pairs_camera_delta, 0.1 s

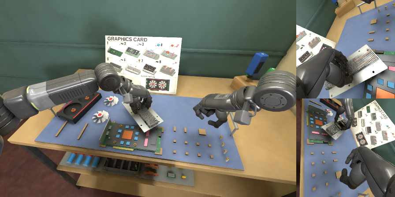R 204 82 484, 2 74 68, -67 -49 56, 7, tips 18 31 107, 18 63 108, 7 43 74, -10 40 66, -21 39 60. L -29 44 594, 2 74 68, -84 38 -39, 39, tips 16 -19 124, 21 -73 125, 4 -73 125, -12 -73 121, -28 -69 110. Base. Camera 515, -2 -74 -68

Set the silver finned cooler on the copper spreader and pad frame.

R: position x=+0 y=+0 z=+0 rotation rx=+0.0 ry=+0.0 rz=-0.1 grip=-1 thumb thumb_x=+0 thumb_y=+0 thumb_z=+0 index index_x=+0 index_y=+0 index_z=+0 middle middle_x=+0 middle_y=+0 middle_z=+0 ring ring_x=+0 ring_y=+0 ring_z=-1 little little_x=+0 little_y=+0 little_z=+0 | L: position x=-4 y=+7 z=-9 rotation rx=+0.2 ry=+11.1 rz=+10.1 grip=-15 thumb thumb_x=+1 thumb_y=-18 thumb_z=-4 index index_x=+0 index_y=+11 index_z=-2 middle middle_x=+0 middle_y=+5 middle_z=-1 ring ring_x=+0 ring_y=+2 ring_z=+0 little little_x=+0 little_y=+0 little_z=+0 | base forward=+0 left=+0 turn_left=+0.0
